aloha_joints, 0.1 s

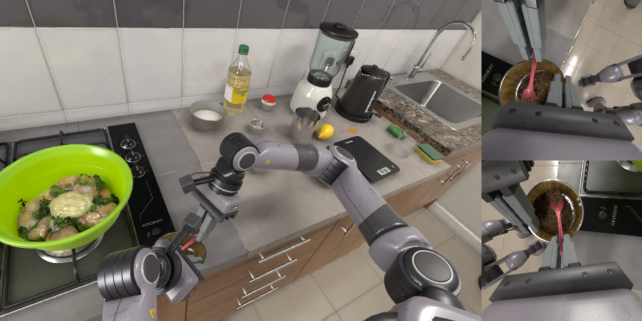R joints 79 62 -63 105 -80 85 -17, 454 -259 96, 16 39 -91, 87 -49 -6, 11. L joints 77 -17 -55 51 -94 89 -56, 428 -189 86, -28 -54 -80, -88 48 -2, 8. Torso joints 301. Camera 357 43 624, 11 -73 -68, -94 -30 17
[1.346, -0.300, -0.967, 0.883, -1.643, 1.548, -0.983, 0.08, 1.375, 1.089, -1.098, 1.835, -1.391, 1.488, -0.303, 0.12, 0.301]

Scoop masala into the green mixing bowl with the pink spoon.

[1.347, -0.300, -0.968, 0.886, -1.644, 1.547, -0.982, 0.00, 1.333, 1.139, -1.072, 1.862, -1.360, 1.409, -0.340, 0.00, 0.301]
